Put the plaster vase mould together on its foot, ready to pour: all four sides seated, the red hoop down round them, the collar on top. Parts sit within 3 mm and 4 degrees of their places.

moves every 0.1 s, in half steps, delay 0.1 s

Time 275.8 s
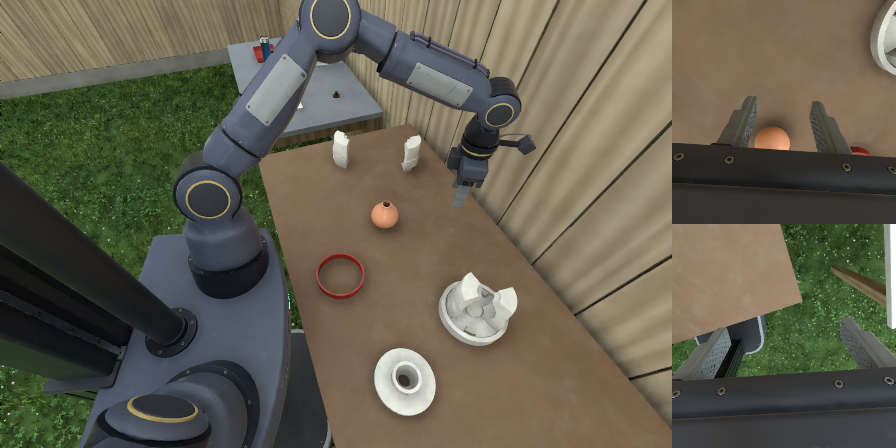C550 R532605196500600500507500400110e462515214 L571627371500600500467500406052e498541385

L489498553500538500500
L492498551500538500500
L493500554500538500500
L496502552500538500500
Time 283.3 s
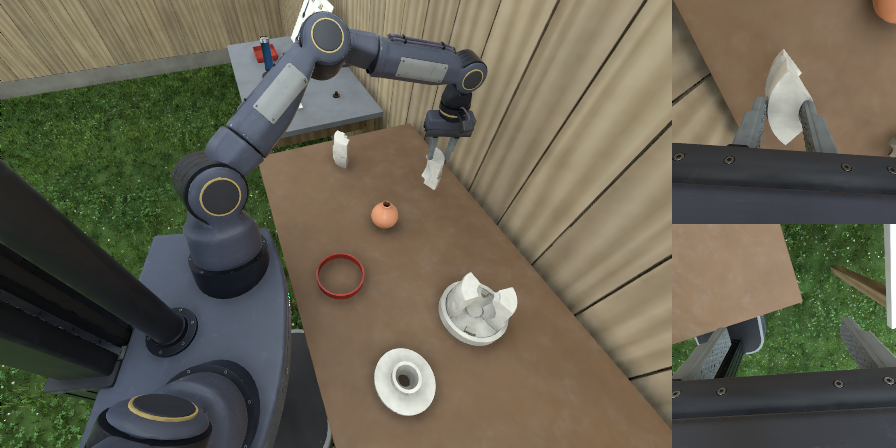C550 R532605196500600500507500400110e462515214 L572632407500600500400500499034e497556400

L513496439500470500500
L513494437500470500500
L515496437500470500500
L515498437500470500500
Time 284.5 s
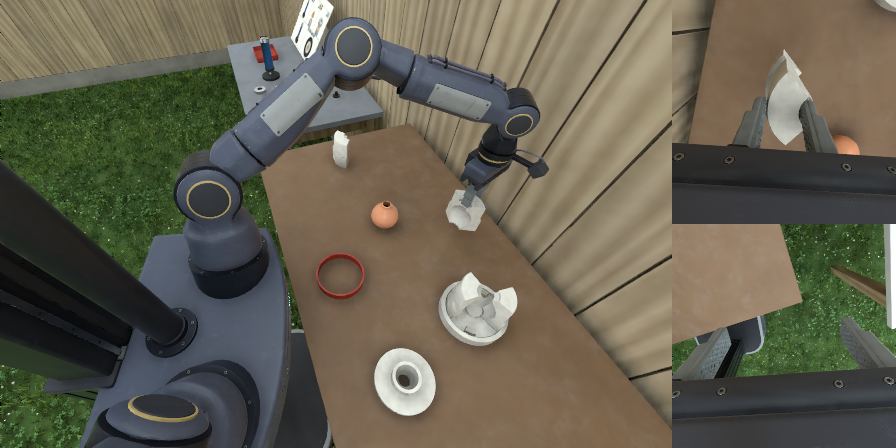C550 R532605196500600500507500400110e462515214 L583632366500600500423500436034e509553380

L513496441500470500500
L513498441500470500500e523514466
L513498439500472500500
L507500436500474500500
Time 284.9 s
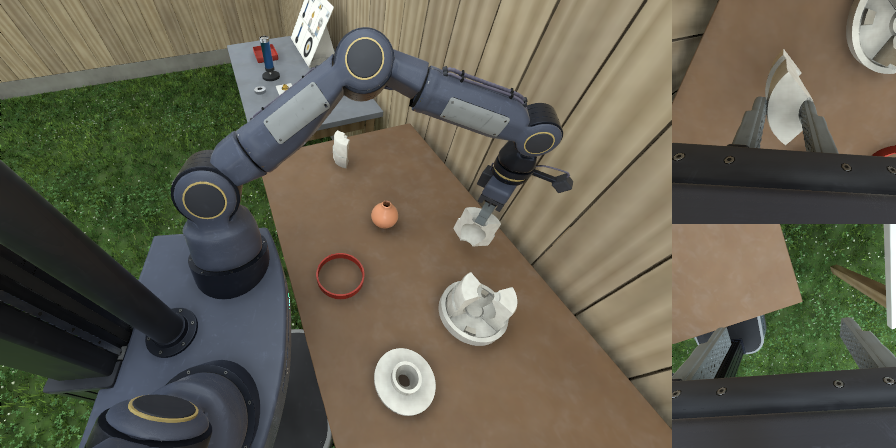C550 R532605195500600500507500400110e462515214 L587632353500600500439500420034e514555372

L501502436500478498500
L492506435
L486510433498496500500
L483508436
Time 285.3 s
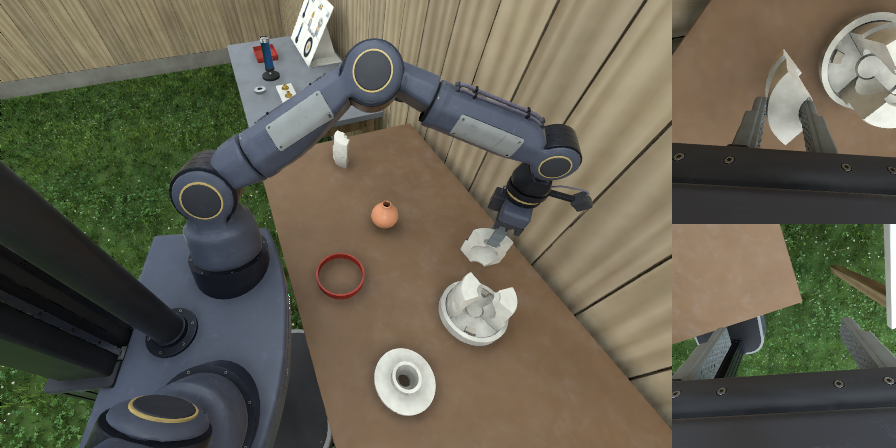C550 R532605195500600500507500400110e462515214 L587633339500600500450500414034e516554365

L483506444
L486504457
L489502467
L492502477
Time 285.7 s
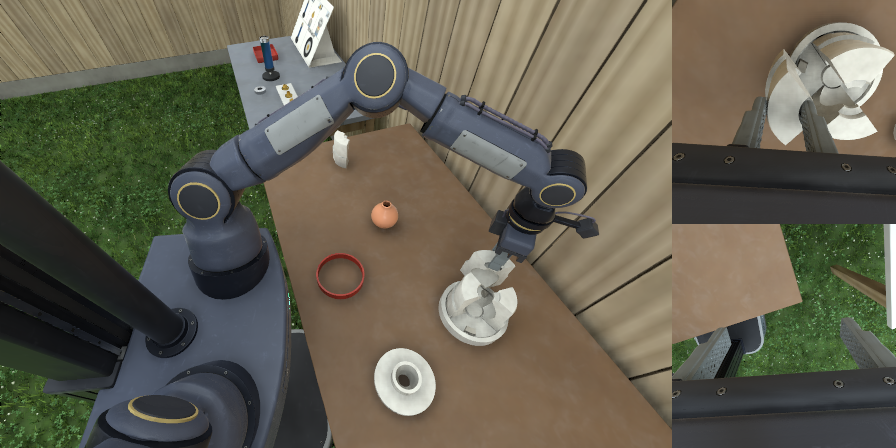C550 R532605195500600500507500400110e462515214 L584635328500600500450500413034e516554361

L495500486
hold
hold
hold
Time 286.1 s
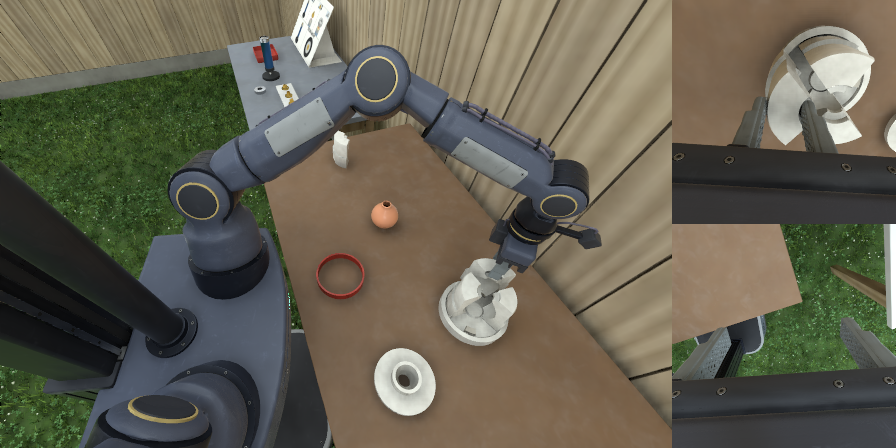C550 R532605195500600500507500400110e462515214 L584636325500600500450500413034e517554360

hold
hold
L498498504
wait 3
L496498500
L494498496
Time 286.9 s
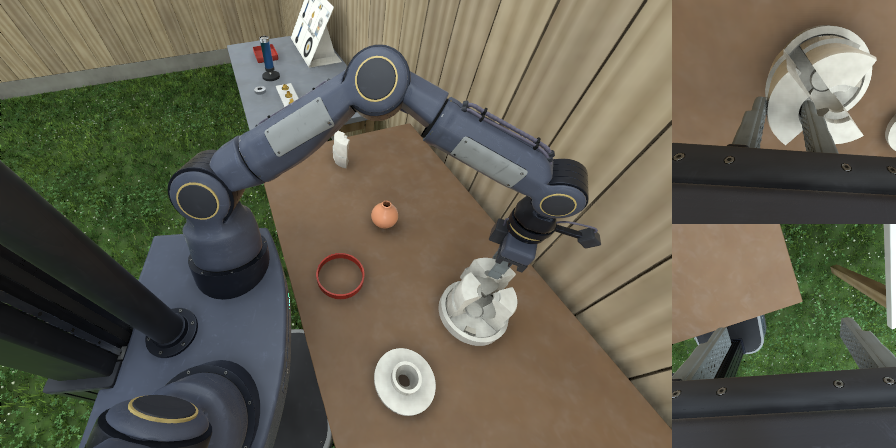C550 R532605195500600500507500400110e462515214 L584636325500600500450500413034e517554360

L493500489
L491502487
L489504485
L491502485502502498500
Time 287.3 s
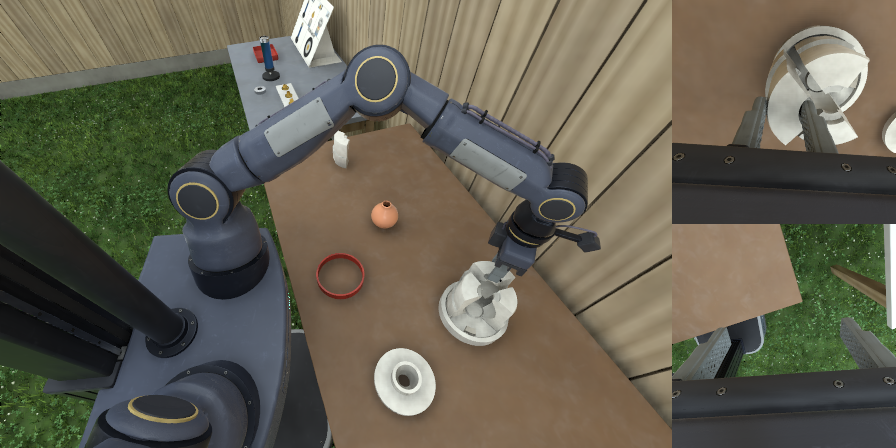C550 R532605195500600500507500400110e462515214 L582637323500600500450500413034e517553359

L493500489
L495498494
hold
hold
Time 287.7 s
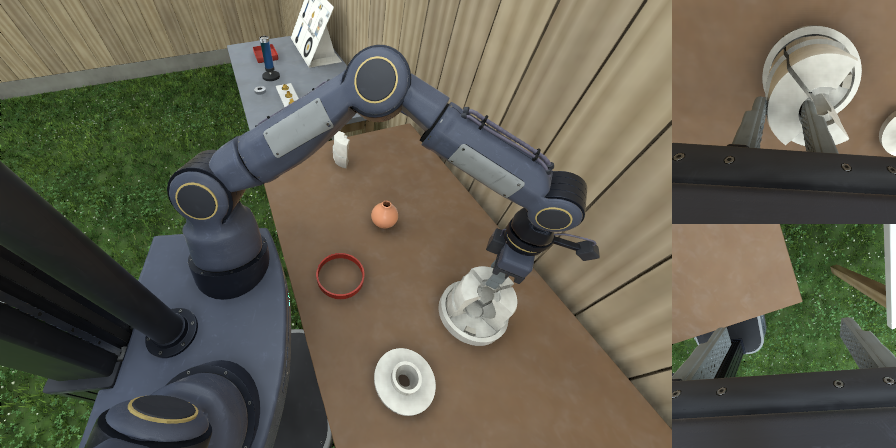C550 R532605195500600500507500400110e462515214 L581637321501600501450501414034e517553358

hold
L498500502
L498502502498500500500
L498504502
L498506500
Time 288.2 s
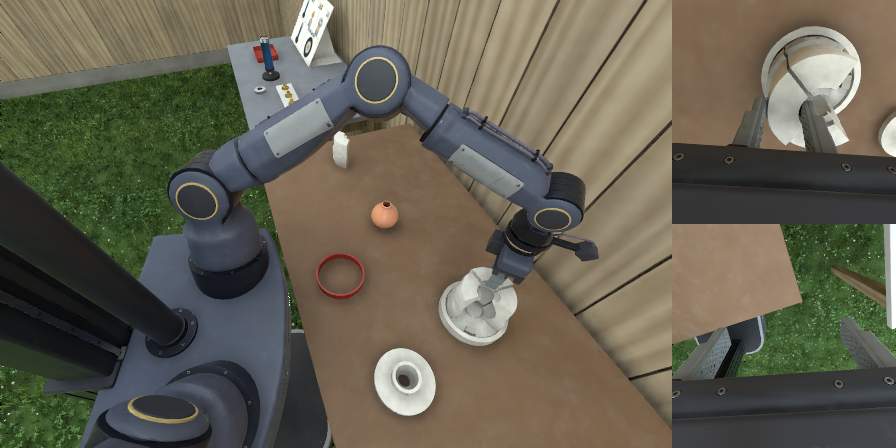C550 R532605195500600500507500400110e462515214 L582638321501600500450500414034e517553358

L498506500
L498504502
L498502502
hold
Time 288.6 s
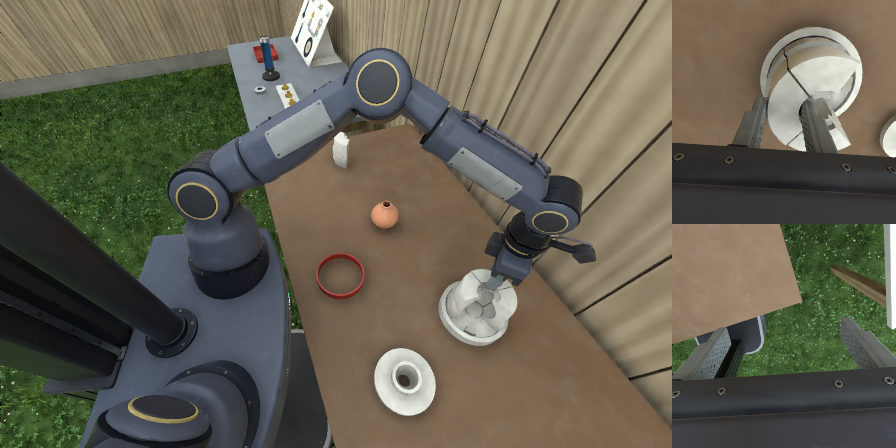C550 R532605195500600500507500400110e462515214 L581640320501600500450500414034e517554358

L498500500
hold
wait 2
L496502500500498500514
L496502500500498500512
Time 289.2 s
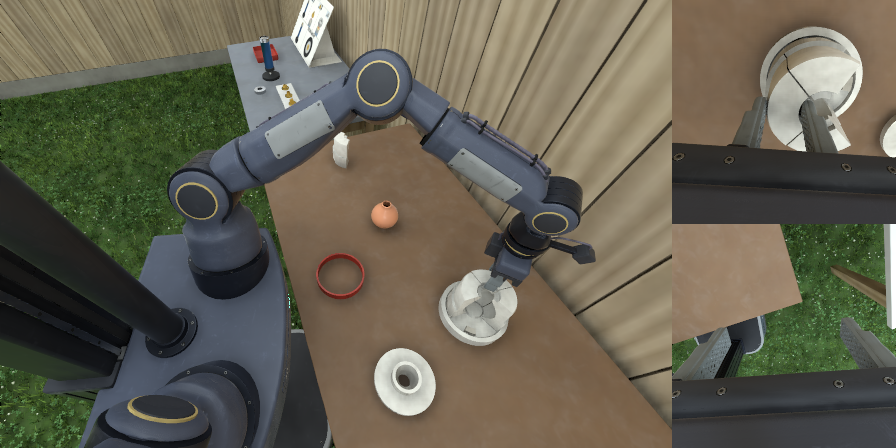C550 R532605195500600500507500400110e462515214 L581640320501600500450500413034e517554358

hold
hold
hold
hold
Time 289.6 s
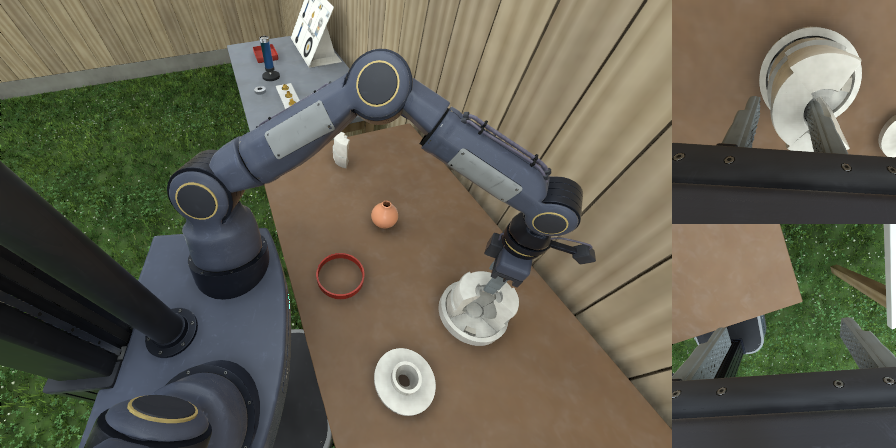C550 R532605195500600500507500400110e462515214 L581640320500600500450500413046e517554358

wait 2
L496490502
L496478502
L498460504
L495450508
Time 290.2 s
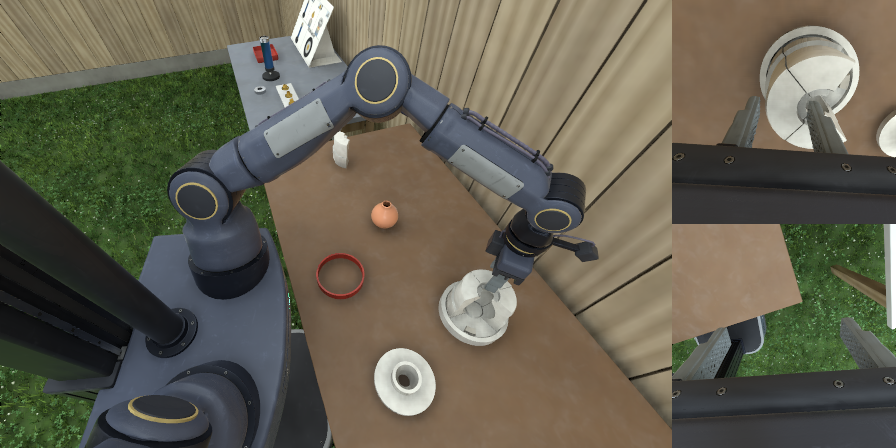C550 R532605195500600500507500400110e462515214 L581635320500600500450500413046e516552358

L484452525500504500500e482476527
L472464548500508500500
L460482573500512500500
L450494586500514500500
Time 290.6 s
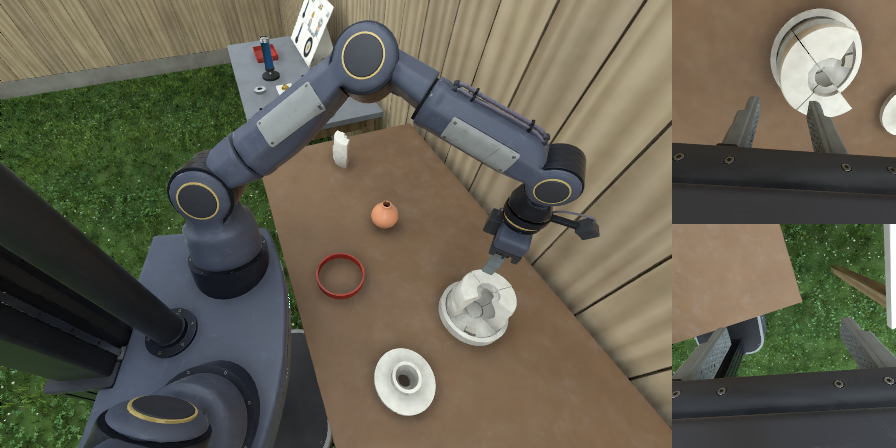C550 R532605195500600500507500400110e462515214 L576628329501600500446500416046e510545366

L444498592500514500500
L442500593500514500500
L444500592500514502500
L444498592500514502500
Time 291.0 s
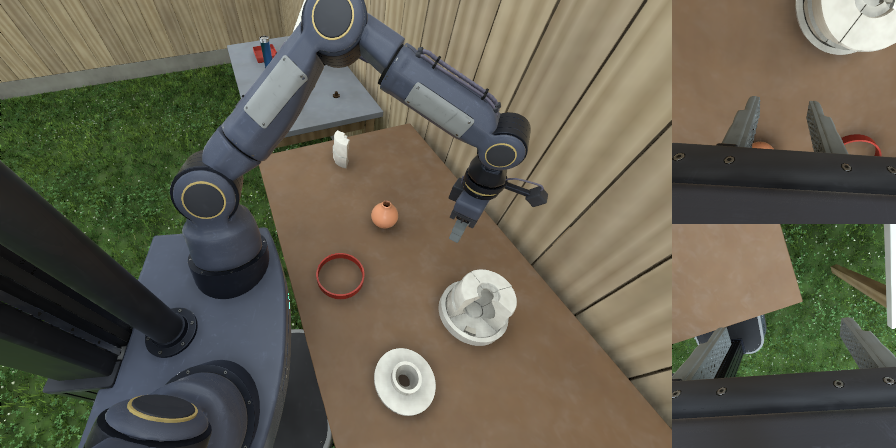C550 R531605195500600500507500400110e462515214 L564628349501600500437500422046e499538380

L446496590500514500500
L446494592500514500503
L446496592500514500500e442486543
L446498592500514500500e442490539
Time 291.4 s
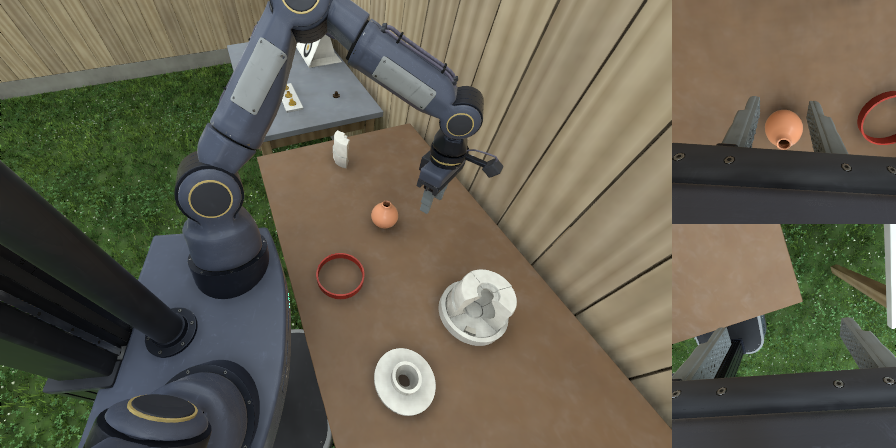C550 R531605195500600500507500400110e462515214 L553628369501600500429500430046e485534390

L448502592500514502500e447490532
L448502592500514502500e450490526
L446500594502514500500e448490524
L444498592502514500500
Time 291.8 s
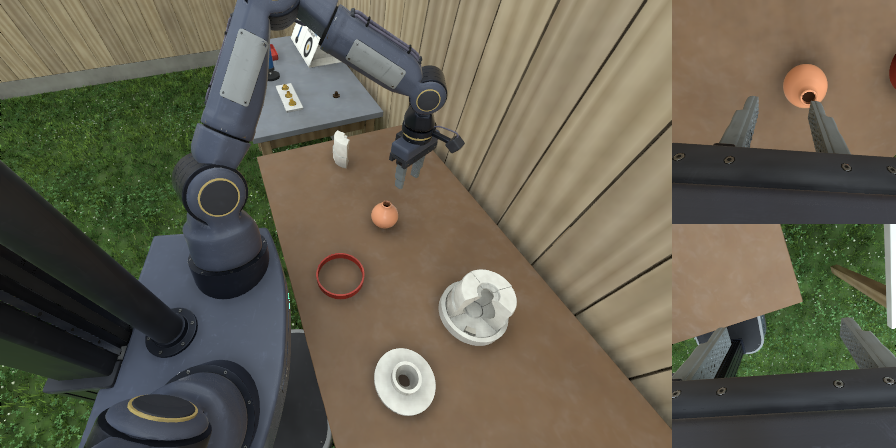C550 R532605196500600500507500400110e462515214 L542628389500600500422500438049e473531396

L444498590500514500500
L442498591500514500500
L442498591500514500500
L446498590500514500500
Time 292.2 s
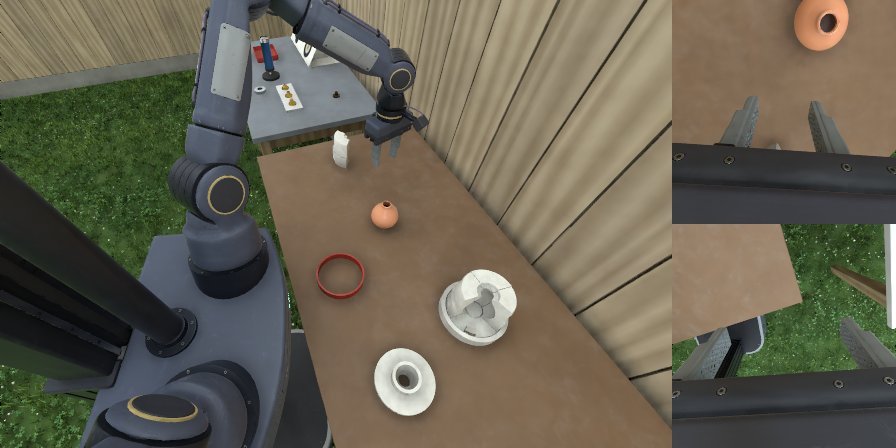C550 R531605196500600500507500400110e462515214 L530628408500600499416500446049e463529399

L448498592502514500500
L448500588502514500503
L444500588500514500500
L444500588500514500500
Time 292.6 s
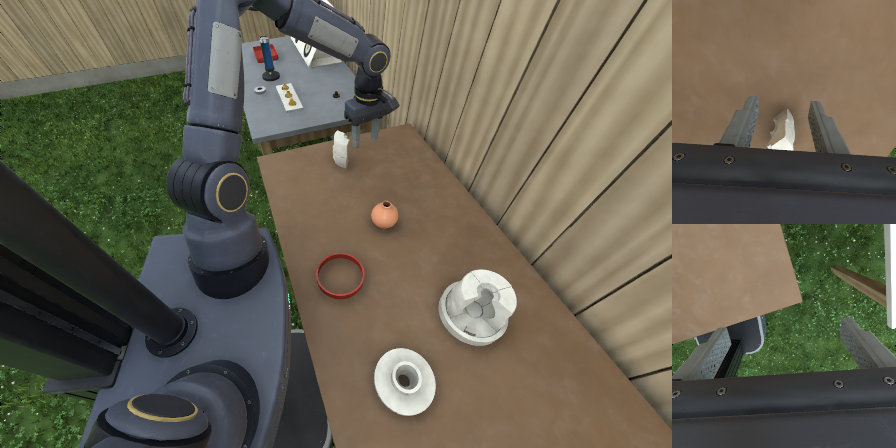C550 R532605196500600500507500400110e462515214 L519628428500600500410500456049e457530401

L444500590502514500500
L446504588502514500500
L456512572500512500500
L465522555500508500500e487526529
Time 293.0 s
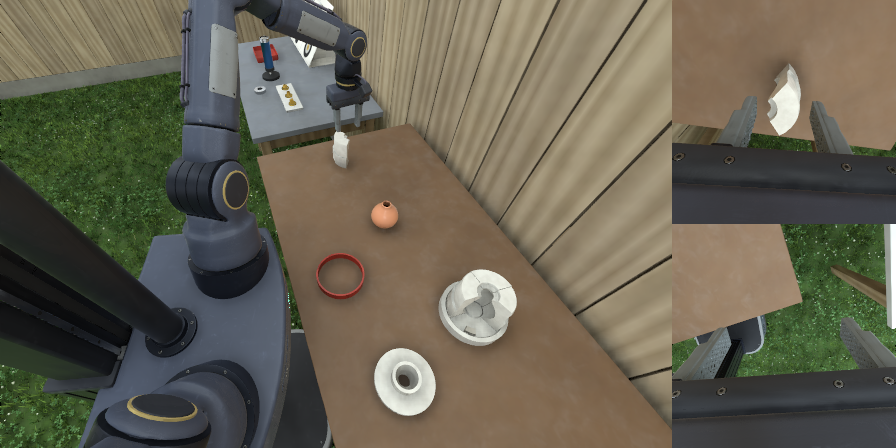C550 R531605196500600500507500400110e462515214 L508629446500600500406500465052e453533406

L477536532
L489542511502502500500
L496534500
L498522498
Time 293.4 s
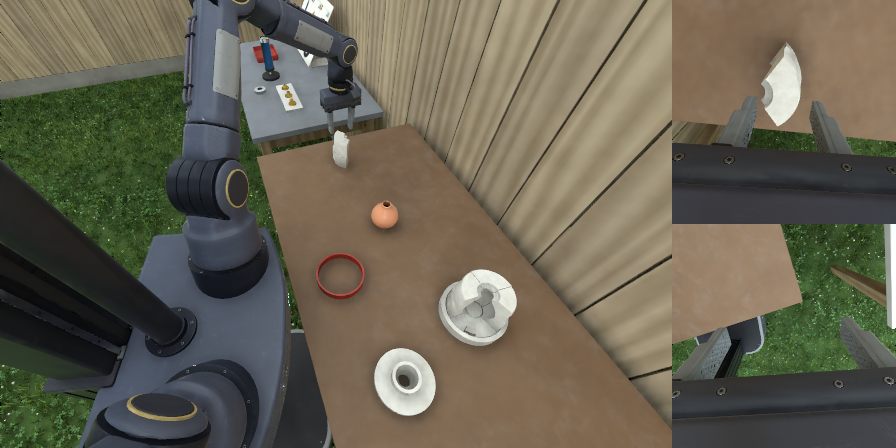C550 R532605196500600500507500400110e462515214 L505638451500600500406500467052e452537410

L498508500
hold
hold
hold
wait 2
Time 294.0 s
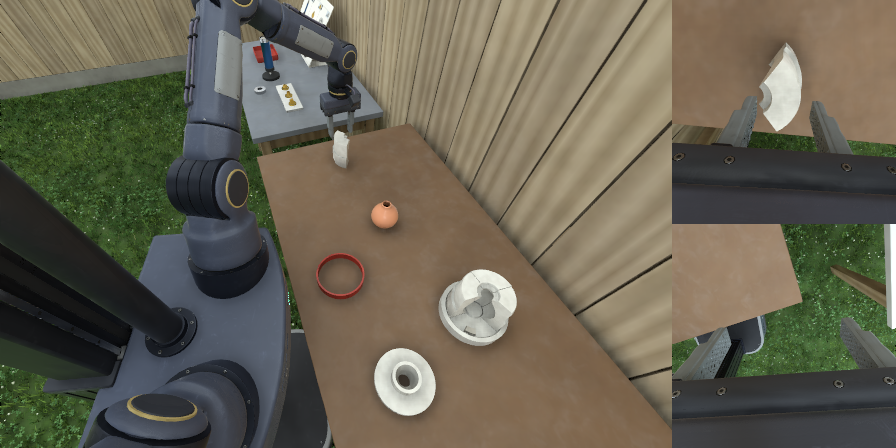C550 R531605196500600500507500400110e462515214 L505639451500600500406500467052e452538410

L500498496
hold
hold
hold
L496502500500500500497
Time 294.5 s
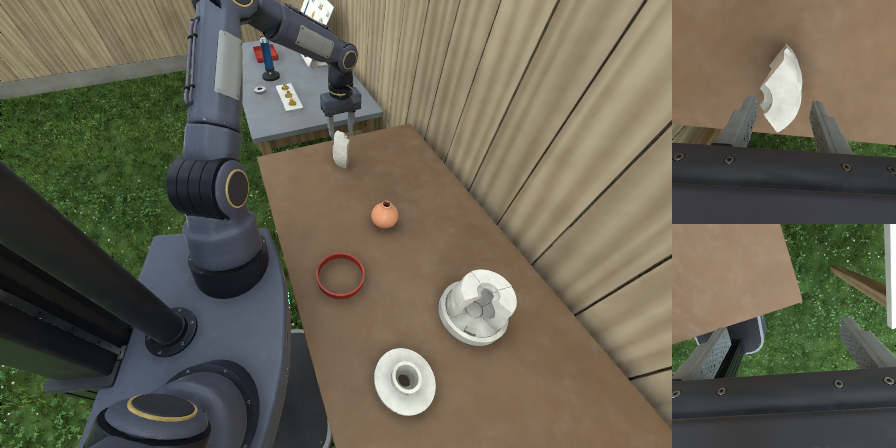C550 R532605196500600500507500400110e462515214 L505639450500600500406500467052e453538410

L496506500
L496514502
L496518502
L496520502500500500494
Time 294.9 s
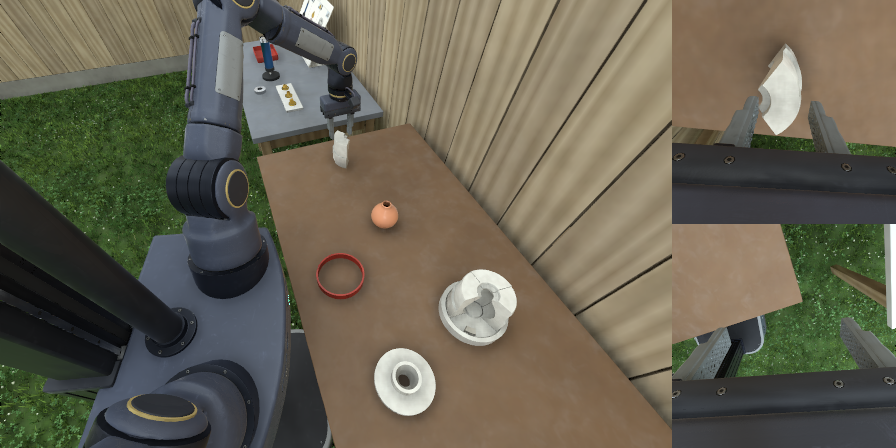C550 R532605196500600500507500400110e462515214 L505642451500600500406500467049e453539411

L498518500
L498512498
L500506498
hold
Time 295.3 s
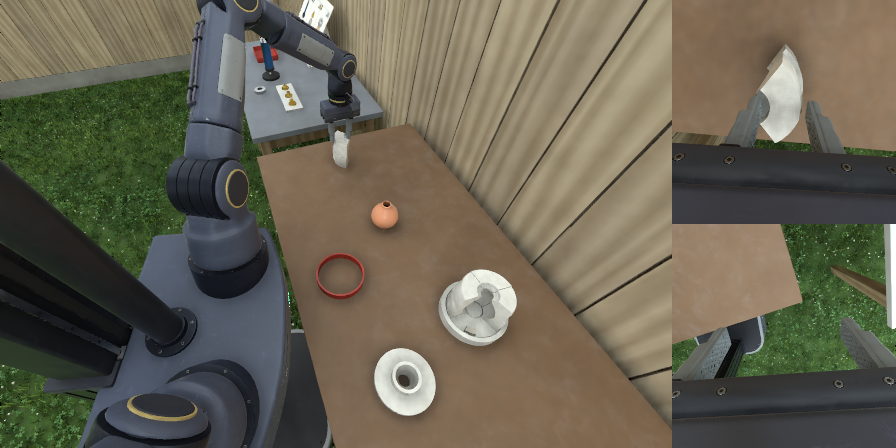C550 R532605196500600500507500400110e462515214 L505645451500600500406500467043e454541413

hold
hold
L498498498500500500493
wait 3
L498498500500500500493
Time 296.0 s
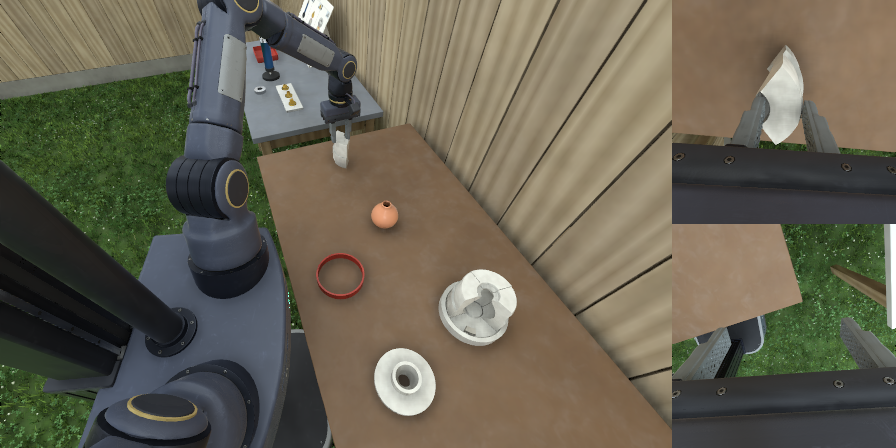C550 R532605196500600500507500400110e462515214 L505645451500600500406500467036e454541413

hold
hold
hold
L498498498500500500493
L498498498500500500504
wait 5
L498492500
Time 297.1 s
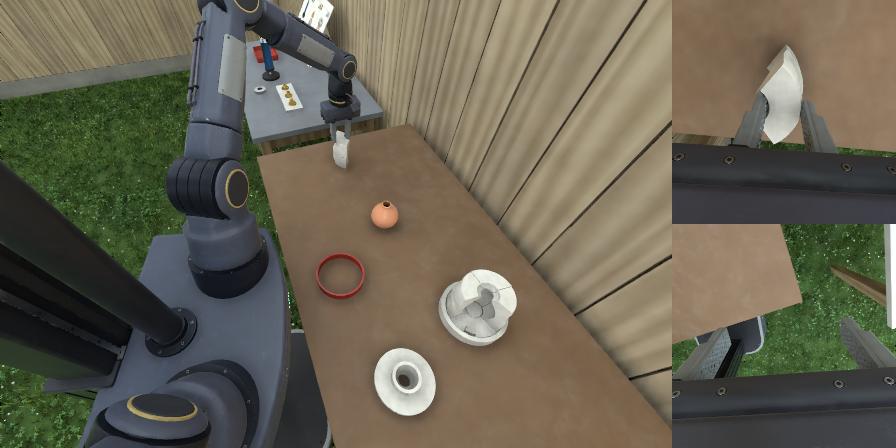C550 R532605196500600500507500400110e462515214 L505645451500600500406500467034e454541413

L498484498
L498470498
L496460498
L498450496
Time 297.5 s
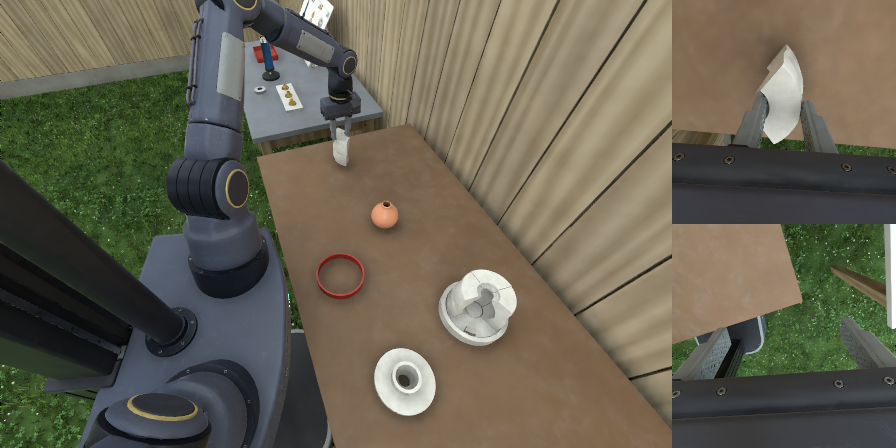C550 R532605196500600500507500400110e462515214 L505640451500600500406500467034e453538411

L503448486
L507452464500494498500
L511458443500490500500
L514462425500488500500
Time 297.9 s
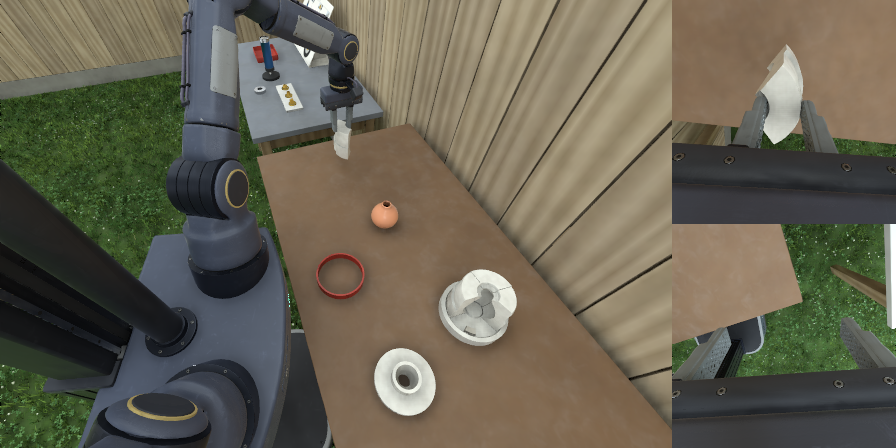C550 R531605196500600500507500400110e462515214 L507630444500600500407500463034e452531405

L517466415500486500500
L518468411500486500500
L518468411500486500500
L515470415498486500500
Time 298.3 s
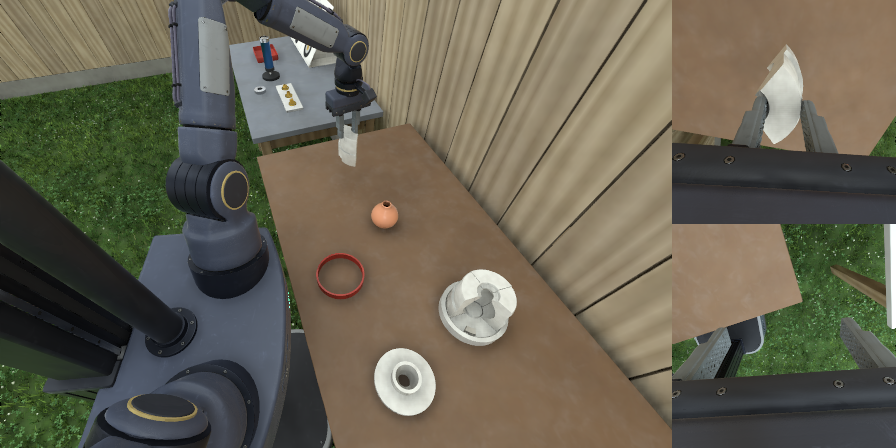C550 R532605196500600500507500400110e462515214 L511624425500600501411500454034e451524395

L515470413498486500500
L518472411500488500500
L520476411500488500500
L520484409500486500500
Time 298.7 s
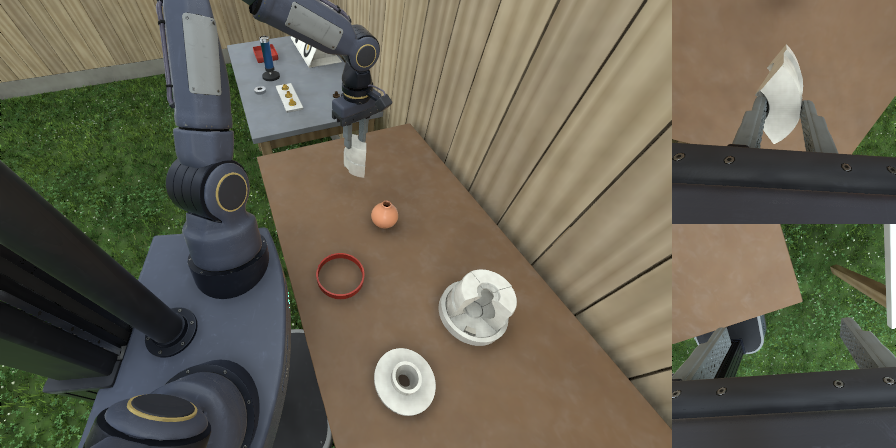C550 R531605196500600500507500400110e462515214 L515618406500600500416500445034e450519389

L522490406500486500500
L524494408498486500500
L526496408498484500500e520506506
L524498408500484500500e525508508
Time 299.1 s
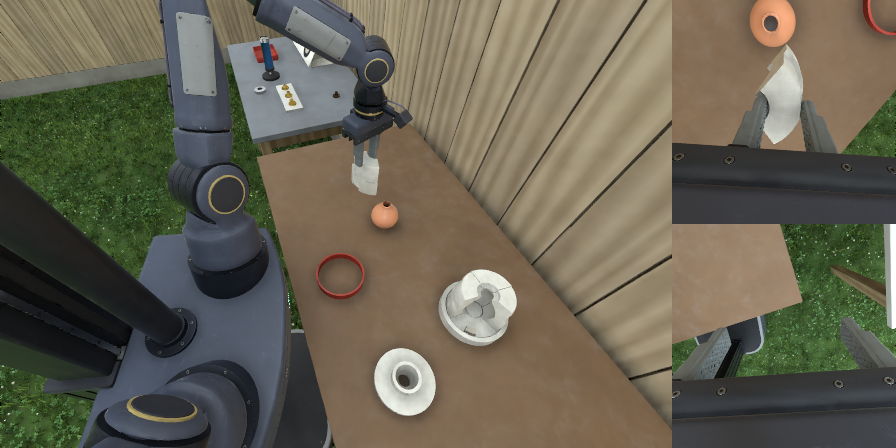C550 R532605196500600500507500400110e462515214 L520617386500600500423500436034e453519387

L522498408500486500500
L522498408498486498500
L522498410498486498500
L522496410500486500500
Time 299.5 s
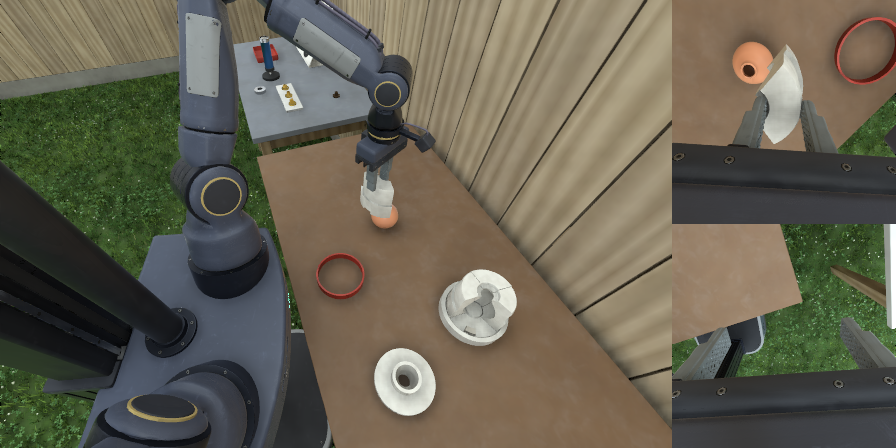C550 R532605196500600500507500400110e462515214 L526617366500600500430500428034e461521388

L524496410500486500500
L526502408498484500500
L526506412498484500500
L524510412500484500500
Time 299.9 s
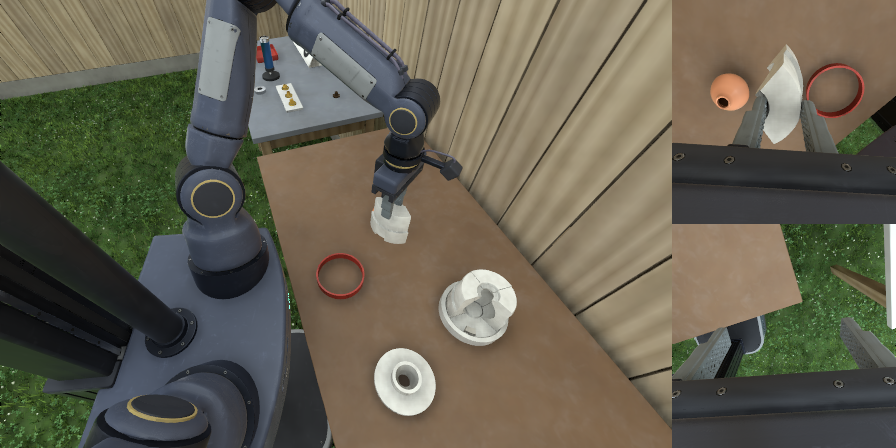C550 R532605196500600500507500400110e462515214 L531618346500600500439500421034e473524385

L525510414500484498500e570524476
L528512412498482498500e569526470
L528512412498482500500
L528514412500484500500
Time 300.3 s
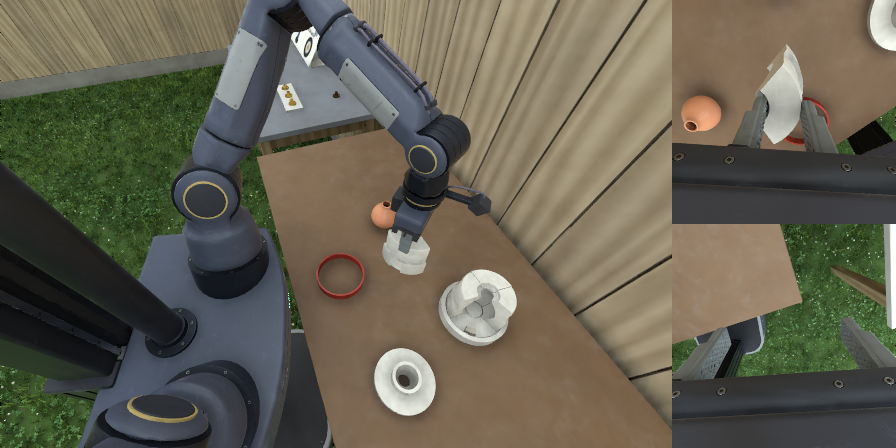C550 R532605196500600500507500400110e462515214 L538621327500600500450500413034e488529378

L528516412500484500500
L525516414498484498500
L526514412498484498500
L529512418500484500500
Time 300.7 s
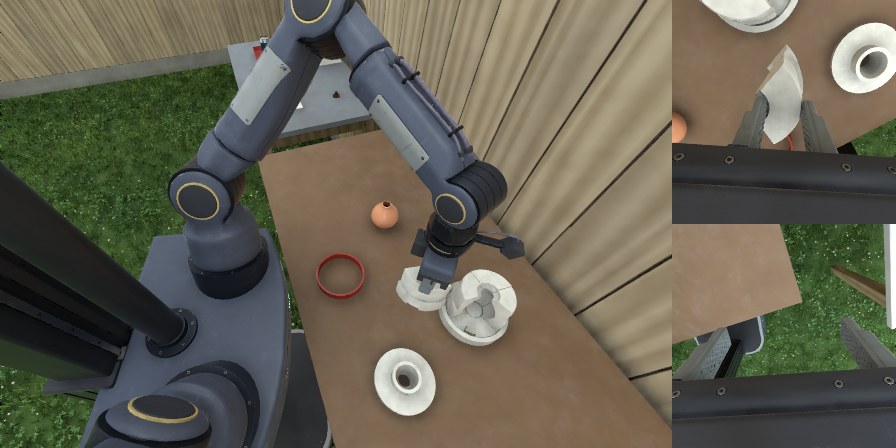C550 R532605195500600500507500400110e462515214 L544625308500600500461500408034e501534365

L535514421500484500500
L546514430498488498500e547542440
L557512439498494498500
L568510452
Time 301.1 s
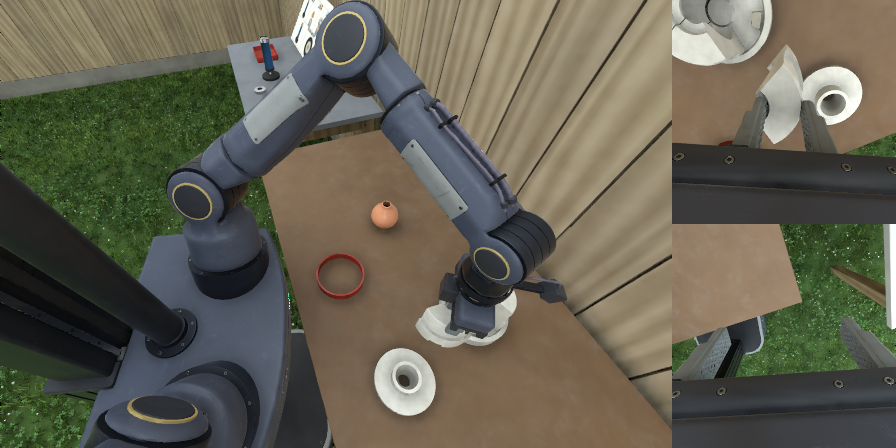C550 R532605195500600500507500400110e462515214 L554629292500600500469500405034e510542351

L573512464500498500500
L561512491
L549514516
L533512537
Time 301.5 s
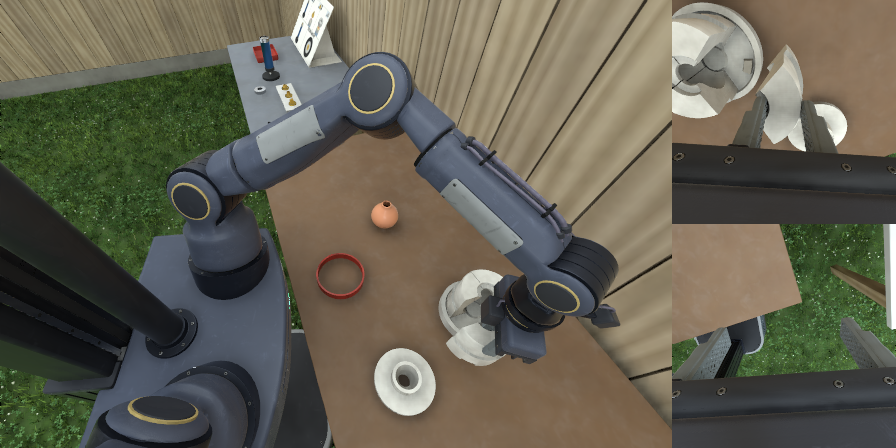C550 R532605195500600500507500400110e462515214 L568632289499600500470500405034e516551344

L520512546
L514510543
L509508535
L506504523
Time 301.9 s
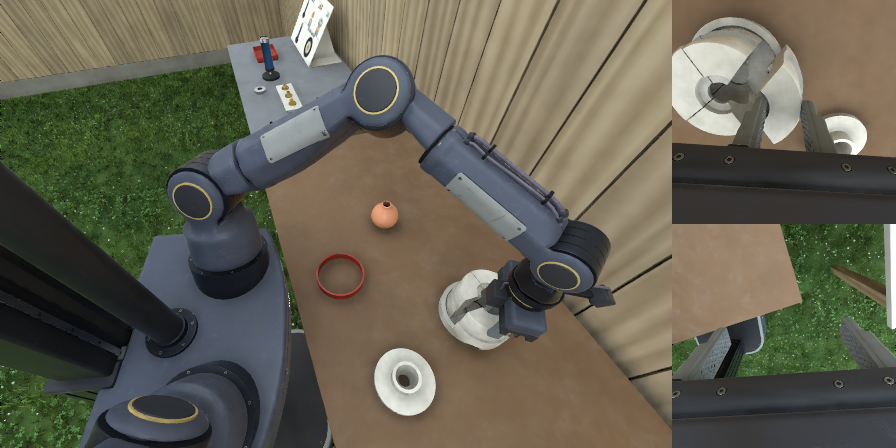C550 R532605195500600500507500400110e462515214 L572635297500600500470500405034e517553348

L503500514
L499498508
L498498504
hold
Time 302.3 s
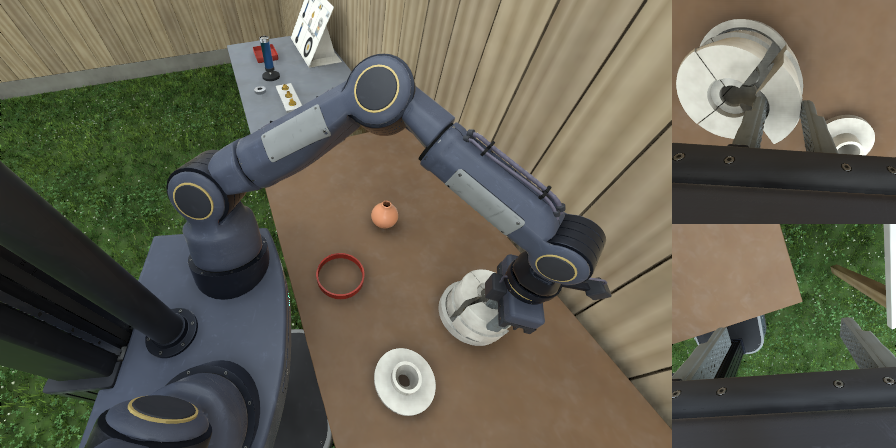C550 R532605195500600500507500400110e462515214 L573636299500600500470500405034e517553349

hold
hold
hold
L496496504
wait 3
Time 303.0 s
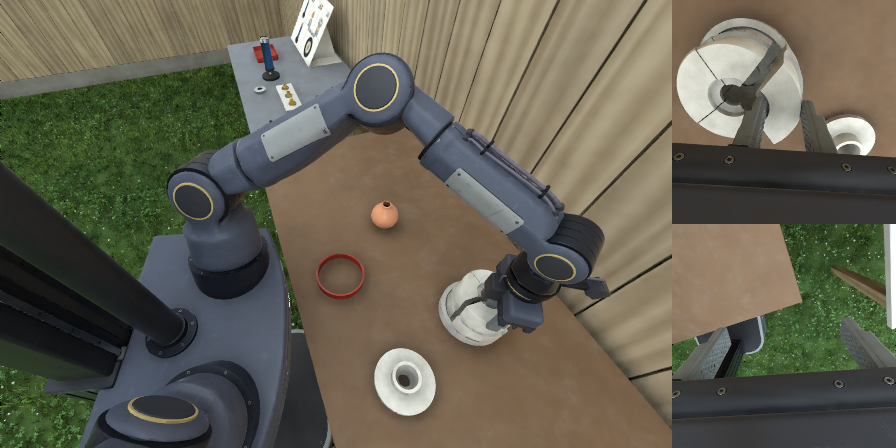C550 R532605195500600500507500400110e462515214 L572635299500600500470500405034e517553349

L498500504
L499500506
L501502512
L503502514
L503502516
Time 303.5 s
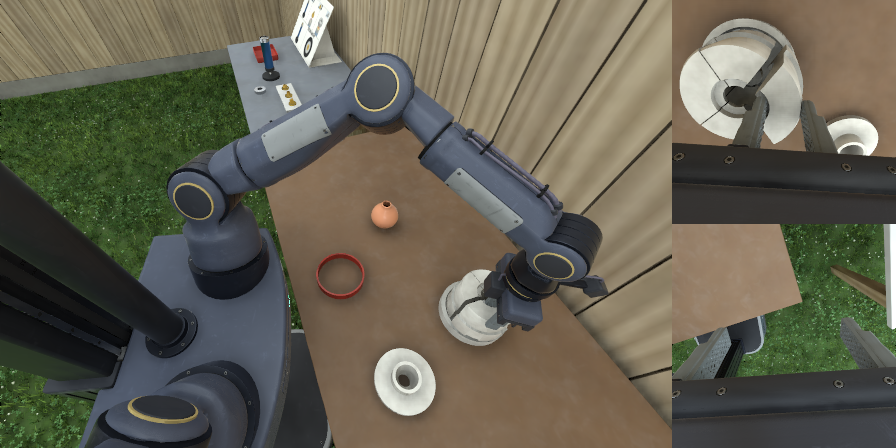C550 R532605195500600500507500400110e462515214 L573636301500600500470500405034e517553350

L501502514
L499502510
hold
L498498504
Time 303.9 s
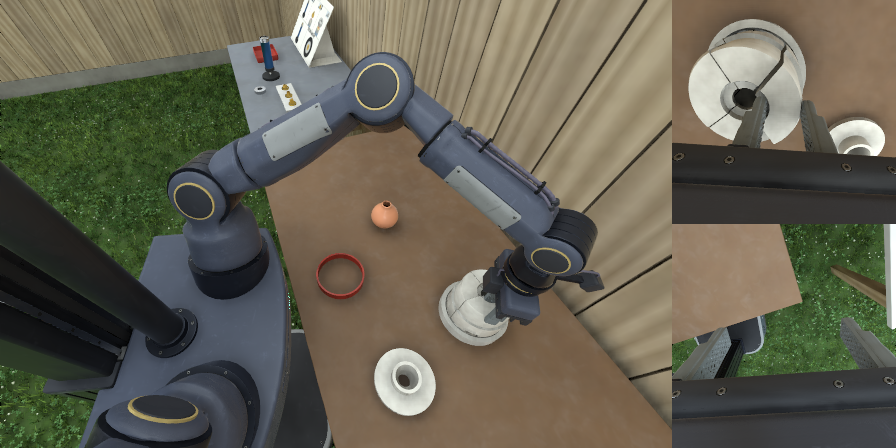C550 R532605195500600500507500400110e462515214 L574637303500600500470500405034e517553351

hold
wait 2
L498498500498500500500
L500500502
L500502504
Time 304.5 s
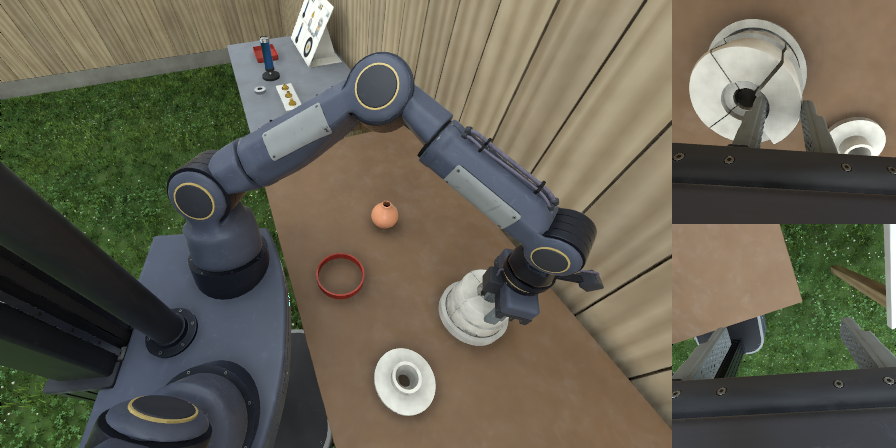C550 R532605195500600500507500400110e462515214 L574637303500600500470499405034e517553352

L500504504
L498508504
L498510504
L498512504
hold
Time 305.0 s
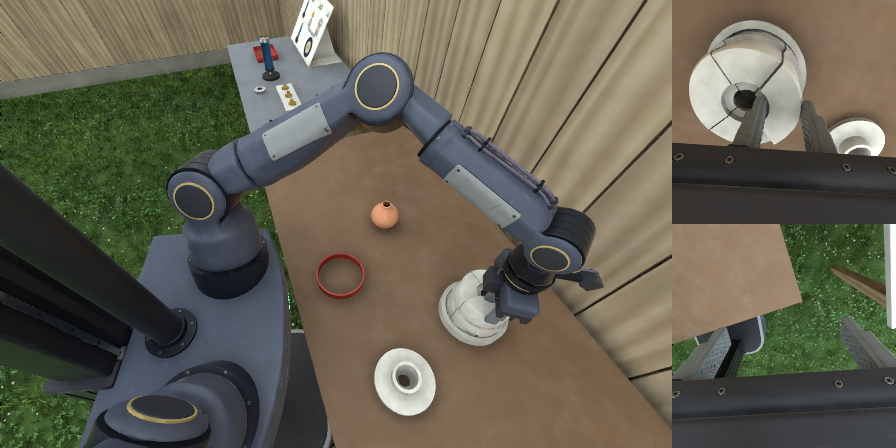C550 R531605195500600500507500400110e462515214 L574638303500600499470499405034e518554352

L496512504
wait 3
L496508504
L496504504
L496500504
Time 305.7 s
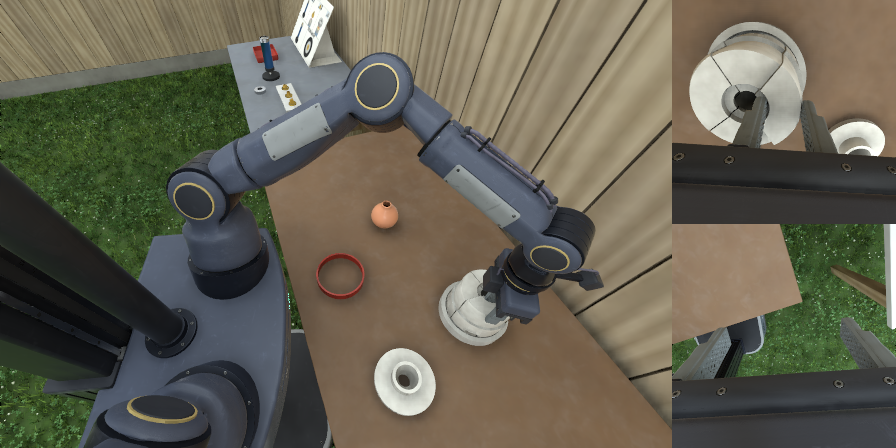C550 R532605195500600500507500400110e462515214 L574638303500600499470499405034e517554352

L494498503
L496496504
hold
hold
hold
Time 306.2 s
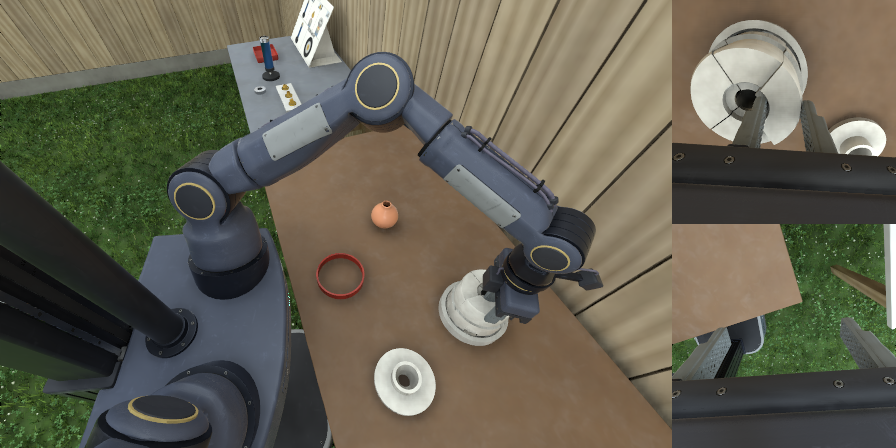C550 R532605195500600500507500400110e462515214 L574637303500600499470499405034e517553352

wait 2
L496498502e504506504
L496500502
L498502502
hold
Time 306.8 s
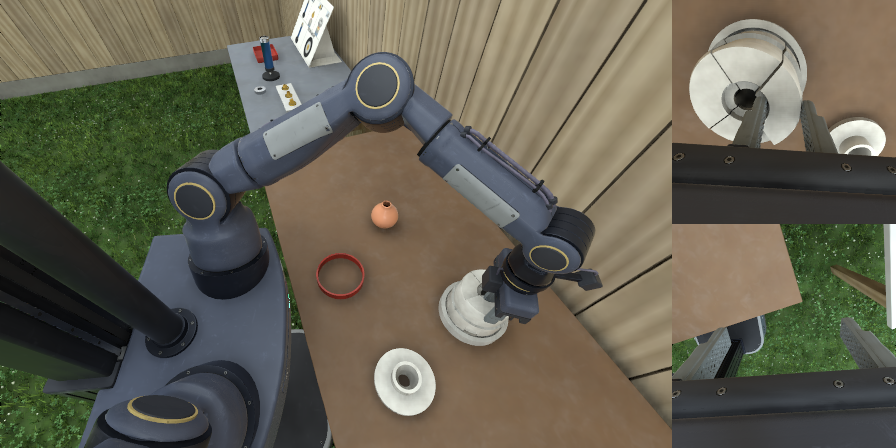C550 R531605195500600500507500400110e462515214 L574638303500600499470499405034e518554353

L498504502
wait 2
L498500504
L498496504
L500494504
L500494504500500498500
